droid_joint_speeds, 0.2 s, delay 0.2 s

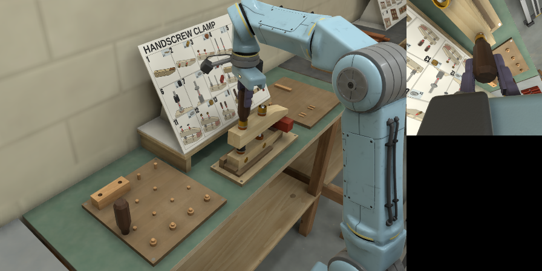R joints 14 9 -3 86 -31 102 71, 473 -123 221, 0 0 -100, -86 50 0, 29. Torso joints 299. Base. Camera 16 562 665, 53 -63 -57, -76 -65 0

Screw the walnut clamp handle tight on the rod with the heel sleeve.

[-0.17, -0.06, -0.22, 0.09, 0.03, -0.06, 1.92, 1.00, 0.000, 0.000, 0.000, 0.00]
